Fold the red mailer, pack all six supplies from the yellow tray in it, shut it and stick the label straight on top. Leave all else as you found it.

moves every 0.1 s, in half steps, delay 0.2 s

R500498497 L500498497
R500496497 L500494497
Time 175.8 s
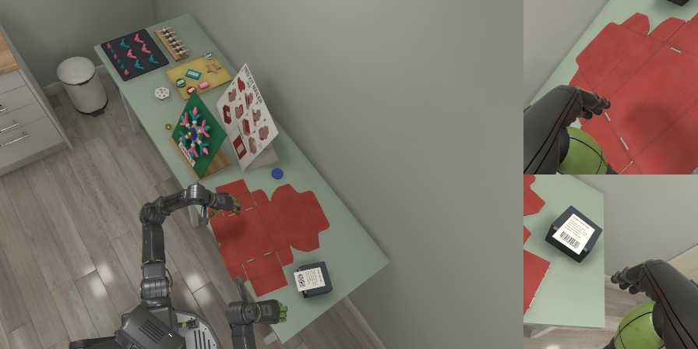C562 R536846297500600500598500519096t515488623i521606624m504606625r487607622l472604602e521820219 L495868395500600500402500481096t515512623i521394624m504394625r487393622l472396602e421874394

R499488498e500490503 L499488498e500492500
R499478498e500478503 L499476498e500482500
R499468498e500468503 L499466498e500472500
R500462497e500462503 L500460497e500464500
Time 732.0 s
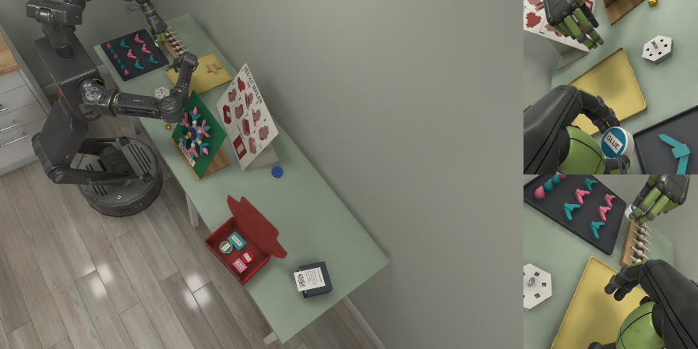C562 R432865578500600500453500588061t515509624i524585625m506584625r490540566l478539559e436812484 L397865634500600499433500574033t516477624i523430626m506429625r490457556l478458551e309821666

Rt500485498i493513497m501475457
Ri496507498m501491472
hold
Rm500499496
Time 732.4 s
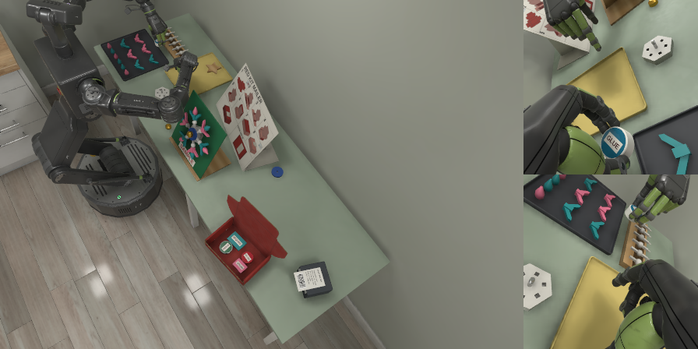C562 R432865578500600500453500588069t515490623i516604624m506545582r490540566l478539559e436812484 L397865634500600499433500574033t516477624i523430626m506429625r490457556l478458551e309821666

hold
hold
R506500508500506500500t500501500i500499500
R517500520500514500500t500504501i499496501
R528504529500522500500i500497501
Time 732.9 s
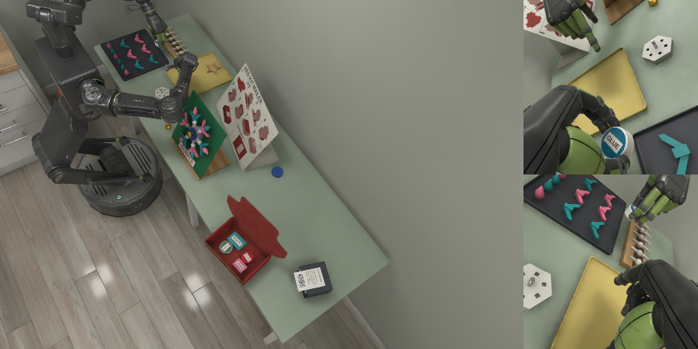C562 R432865578500600500453500588072t515488623i515606624m506543575r490540566l478539559e436812484 L397865634500600499433500574033t516477624i523430626m506429625r490457556l478458551e309821666

R534506534500528500500t500504501i500495501e504492529
R538506539502530499500t500504501i500496501e503488532
R537506542502532499500t500506500i500494500 Lt499488498i500505499m500506498
R537508542500532500500t500506501i500495501m500500499
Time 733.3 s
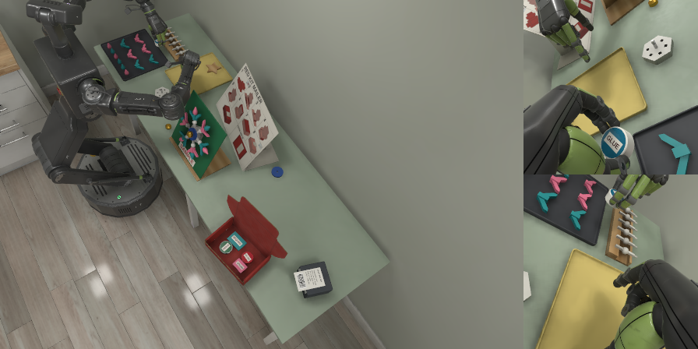C562 R437867584500600500467500594066t515492624i515601625m506543575r490540566l478539559e437812489 L397865634500600499433500574033t516477624i523430626m506429625r490457556l478458551e309821666

R538508544502532499500t500504500i500496500m500501500
R539508541500530497500
R539510538500530497500t500506501i500494501m500500499r500500499l501501499
R539510538502532499500t500504500i500496499m501500500r500500501l501500500e498492548
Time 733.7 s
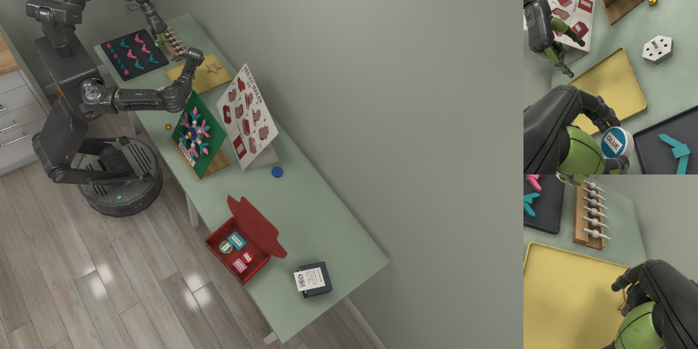C562 R446869594500600500491500600056t515498625i515595626m506543574r490540566l478539559e437810497 L397865634500600499433500574033t515477625i524430625m506429625r490457556l478458551e309821666

R539510538502532499500r500500501l500500501
R538508539502528499500i500498496m500500501 Lt502488497
R535512539500526500500t500501497i500496492
R532516538500524500500t500503496i500496493
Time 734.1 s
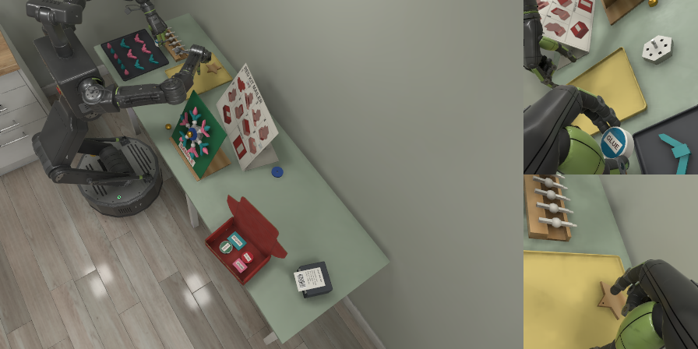C562 R455871603500600500514500599048t515503625i515589625m507544574r490540566l479539559e436809506 L397865634500600500433500574033t515477625i524430625m506429625r490457556l478458551e309821666

R531522537500520497500t500505492i500496492
R529528534500518497500t500504493
R526532533502516499500t500505491i500497494e488522553
R525534536502514499500t500504496i500499500r500500499
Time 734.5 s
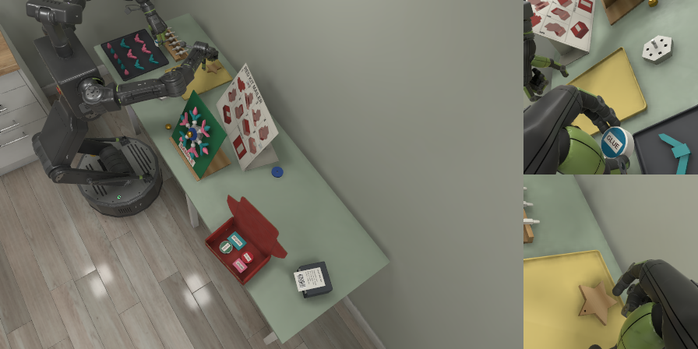C562 R463875612500600500531500595042t515507620i515584616m506544575r490540567l478539560e435811517 L397865634500600500433500574033t516477624i524430626m506429625r490457556l478458551e309821666

R525532536502512499500t500505499i500496499m500500498r500500498l500500499
R520528528500508500500t500503496i500499498m500500499r500500499l501500500
R514520517499506498500t500502499i500497498l500500499
R506510505500504497500t500505499i501495499m500500497r500500498l500500498
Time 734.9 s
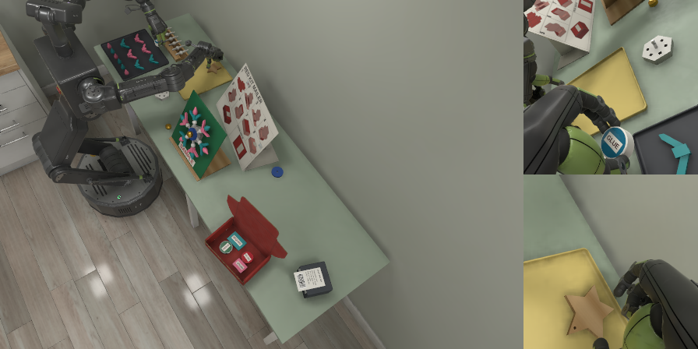C562 R469883620500600500541500591034t515513613i515580613m506544574r490540566l478539560e432817529 L397865634500600499433500574033t516477624i524430626m506429625r490457556l478458551e309821666

Rt500499501i500500499m500500501r500500501l500500501
Rt500502499i500498499m500499500r500500499l501500500
Rt500504499i500496499m500500497r500500498l501501498
Rt500498499i500501500m500500501r500500501l500500501
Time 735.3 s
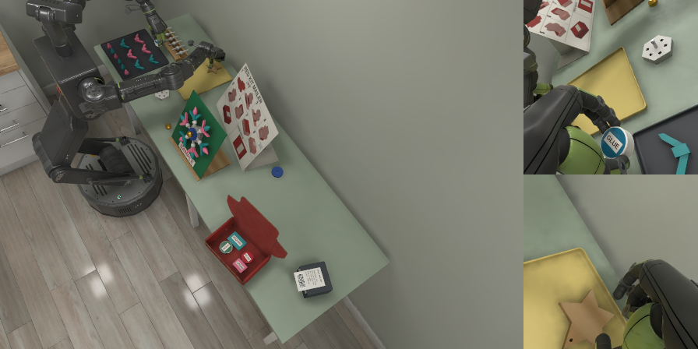C562 R471886623501600500544500590028t515517612i516576610m506544572r490540564l479539558e430820533 L397865634500600499433500574033t516477624i524430626m506429625r490457556l478458551e309821666

Rt500500499i500500499m500500501r500500501l499500500
R499496496t500496497i499505499m500500503r500500502l500500502
hold
Ri500503500
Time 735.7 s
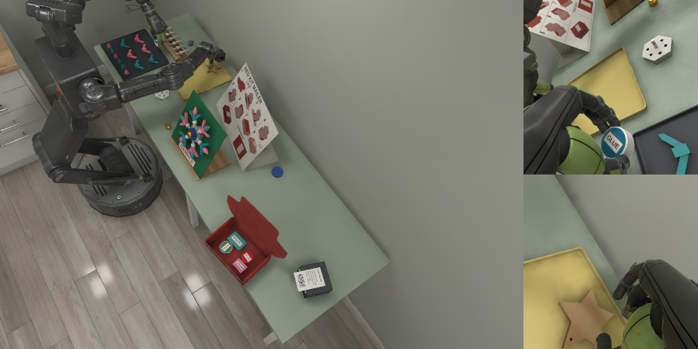C562 R471886623501600500544499590028t515516611i516576610m506543573r490540565l479539559e430820533 L397865634500600499433500574033t516477624i524430626m506429625r490457556l478458551e309821666

R498498497i500501500
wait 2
R498504497t500499501i500501501
R498510494502500499500t500498502i500502502
R498518494504502499500
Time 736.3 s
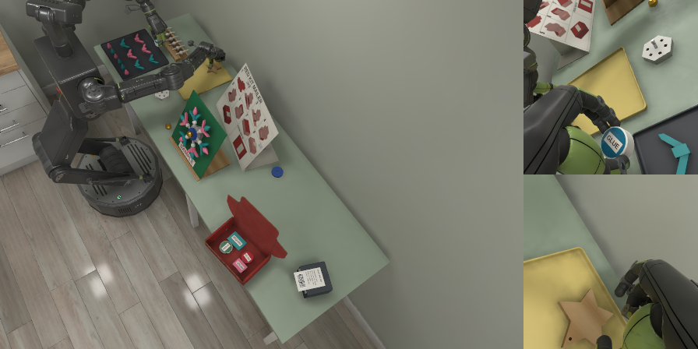C562 R471886622501600500544499590032t515514608i516579609m506543574r490540566l479539560e430820532 L397865634500600499433500574033t516477624i524430626m506429625r490457556l478458551e309821666

R495524493506502498500t500499502i500501502
R494524495
R497518495503500498500
R498516497
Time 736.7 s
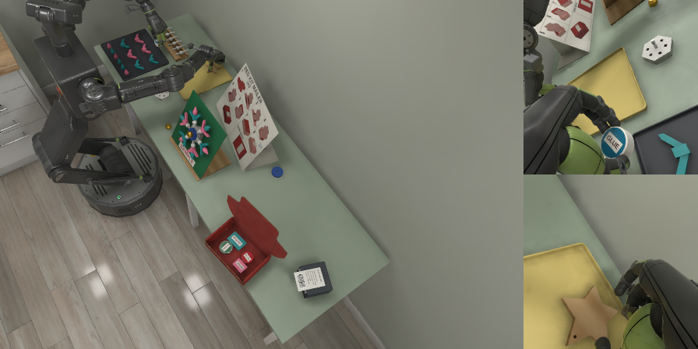C562 R471890622502600503545497589035t515513610i516581611m506543574r490540566l479539560e431822531 L397865634500600499433500574033t516477624i524430626m506429625r490457556l478458551e309821666

R498516497
R499512498
R499508498
hold
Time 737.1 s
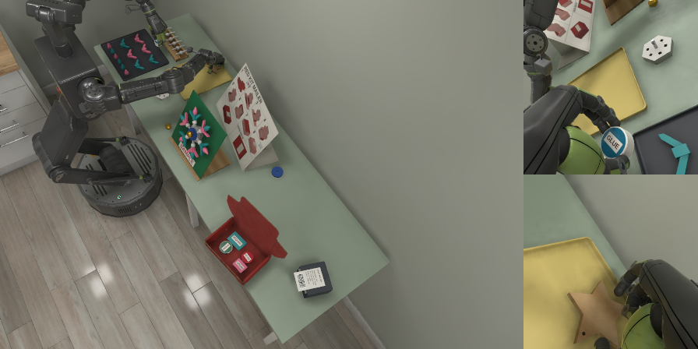C562 R471894622502600504545495589035t515512611i516582612m506543574r490540566l479539560e431824531 L397865634500600499433500574033t516477624i524430626m506429625r490457556l478458551e309821666

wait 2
Ri500499499
R498500497t500501500i500499500
R496502498t500501499i500499499
R497504500t500501500
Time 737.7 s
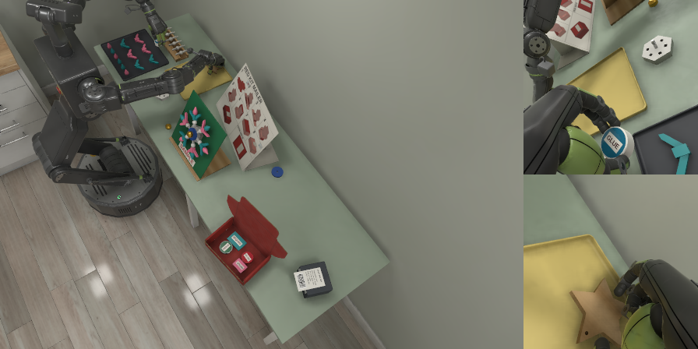C562 R471896622502600504545495589035t515513611i516581611m506543574r490540566l479539560e431825531 L397865634500600499433500574033t516477624i524430626m506429625r490457556l478458551e309821666

R499504498t500503500i500497499m500500499r500500499l500500499
R499504498t500501499i500500499m500500501r500500501l500499500
R499502498t500502500i500498500m500500499r500500499l500500499 Lt500489498
R498502497t500503499i500497499m500500497r500500497l500500497
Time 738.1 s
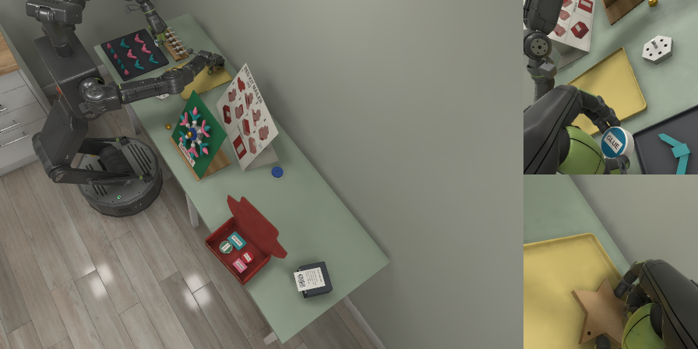C562 R471897622502600504545495589032t515514610i516579611m506543574r490540565l479539559e431826531 L397865634500600499433500574033t516477624i524430626m506429625r490457556l478458551e309821666

R498502497i500496499l501500497
Rm500500497r500500497l501500497
Ri500498499m500500497r500500497l501501498
Ri500499499m500500497l500500498
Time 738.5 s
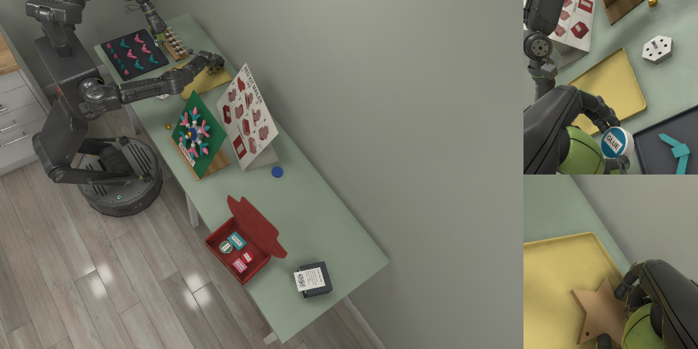C562 R471898622502600504545495589028t515516609i516576610m506543571r490540562l479539556e431827532 L397865634500600499433500574033t515477624i524430625m506429625r490457556l478458551e309821666

Ri500500499m500500497r500501498l500501498
R499500498497500502500m500501498
R499502498493500505500t501500500i500501500
R499502498495500503500t501502498i500499499m500500501l500500501
R499500498t501501498r499500501
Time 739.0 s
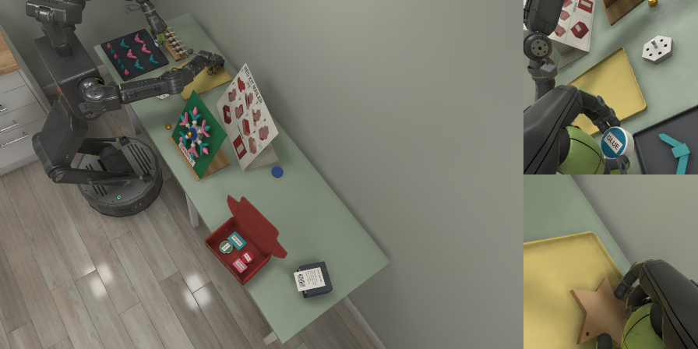C562 R471898622502600503545497589028t515517609i516576609m506544567r490541560l479540554e430827532 L397865634500600499433500574033t515477624i524430625m506429625r490457556l478458551e309821666

Ri500499499m500499502r500500502l500499502
Rt500500499m500500502r500500502
Rt500501499m500500503r500500502l500500502
Rt500503499i501497499m500500501r500501500l501500500
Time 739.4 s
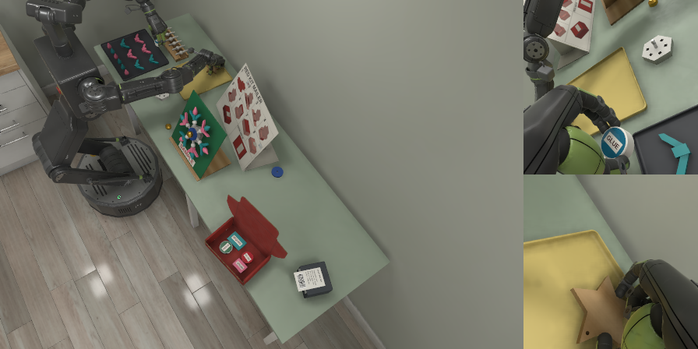C562 R471898622500600500545500590028t516517607i516576608m506544568r490541561l479540555e429828534 L397865634500600499433500574033t515477624i524430625m506429625r490457556l478458551e309821666

Rm500500498r500501498l500501498
Rt500504499i501495499m500500497r500500497
Rm500500497r500500497l500500498
Rm500500497l500501498
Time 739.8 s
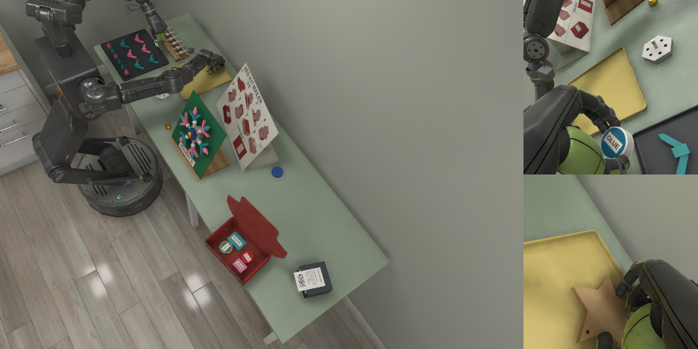C562 R471898622500600500545500590027t516518607i517576607m506544570r490541561l479540555e429828534 L397865634500600499433500574033t515477624i524430625m506429625r490457556l478458551e309821666

Rr499501498
Rm500501498
R496496498
R496492498
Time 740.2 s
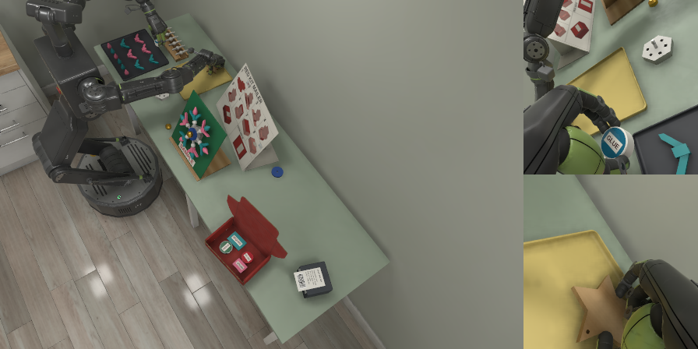C562 R471898622500600500545499589027t516518607i517576607m506544565r490542558l478541553e429828534 L397865634500600499433500574033t515477624i524430625m506429625r490457556l478458551e309821666

R499486498
R498482497e500488507
R498480497
R498480497
